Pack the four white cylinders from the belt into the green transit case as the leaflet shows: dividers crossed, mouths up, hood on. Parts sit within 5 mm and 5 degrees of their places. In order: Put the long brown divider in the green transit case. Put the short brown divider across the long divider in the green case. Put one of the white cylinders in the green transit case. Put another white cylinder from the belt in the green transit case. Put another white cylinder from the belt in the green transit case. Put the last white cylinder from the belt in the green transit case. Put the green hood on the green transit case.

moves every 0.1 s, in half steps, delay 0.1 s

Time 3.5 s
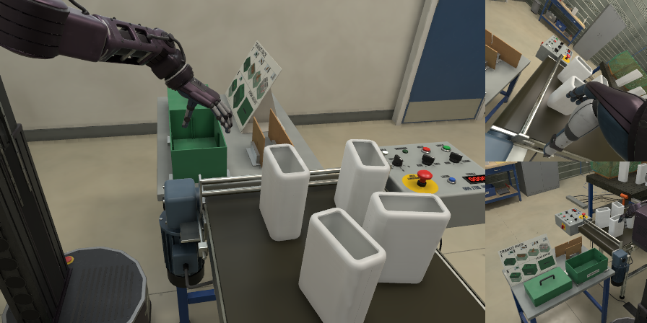C532 R485590442503600500600497494081t513490603i518589604m503590605r489590602l476588586e428527387

hold
R497498503
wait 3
B502500506
B509500520
B517501537
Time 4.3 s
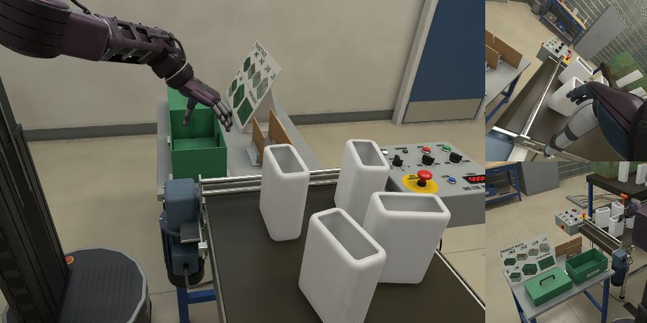C532 R486590443503600500600497496081t513490603i518589604m503590605r489590602l476588586e429527388

B523502552
B526502560
B527501561
B524501554
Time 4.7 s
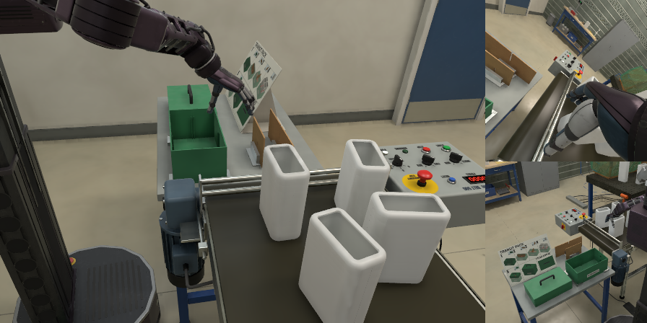C532 R498590464503600500600497509081t513490603i518589604m503590605r489590602l476588586e450527402

B518501541
R492496498500500500500 B510501523
R490496499
hold
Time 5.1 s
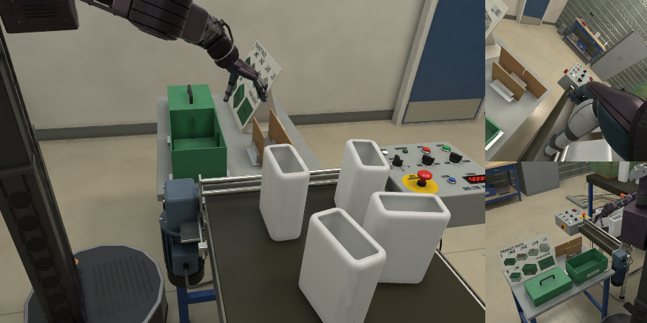C532 R508591485502600500598498522081t513490603i518589604m503590605r489590602l476588586e467526416

hold
hold
hold
hold
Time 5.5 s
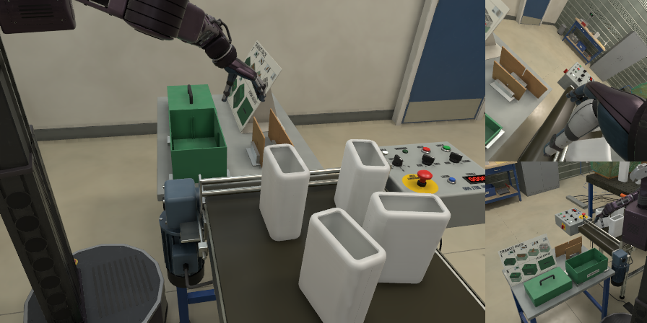C532 R507590484502600501598498521081t513490603i518589604m503590605r489590602l476588586e467527416

hold
hold
hold
R497504501
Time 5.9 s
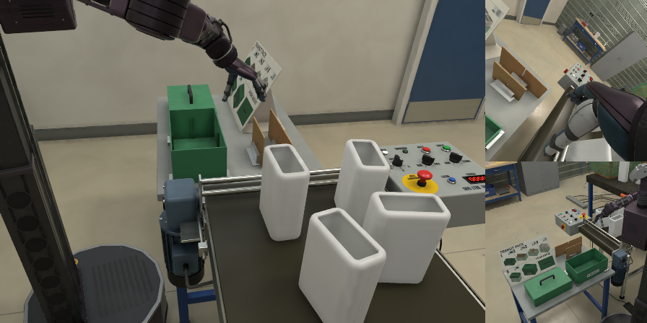C532 R507590484502600500598498521081t513490603i518589604m503590605r489590602l476588586e467527416

R499514502e499514497
R499526502e499526497
R497536501e499538497
R497544501e499544497
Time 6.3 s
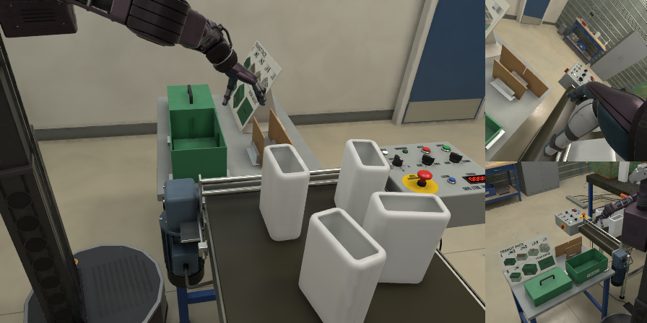C532 R507594484502600500598498522081t513490603i518589604m503590605r489590602l476588586e467529417

R497554501e500550500
R497554501e500552500
R497552501e500550500
R497548501e499548497
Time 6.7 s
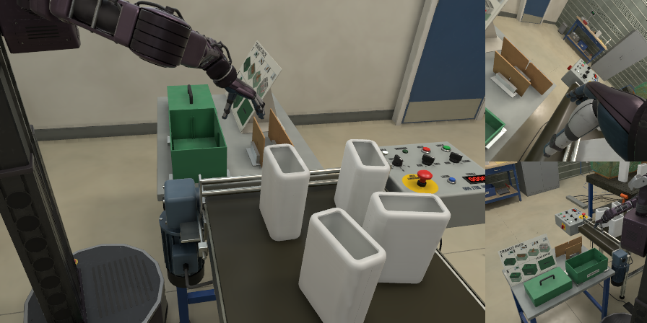C532 R507605484502600500598498522081t513490603i518589604m503590605r489590602l476588586e467539417

R497546501e498548499
R499538502e499540497
R497540501e500540500
R499540502e501542498
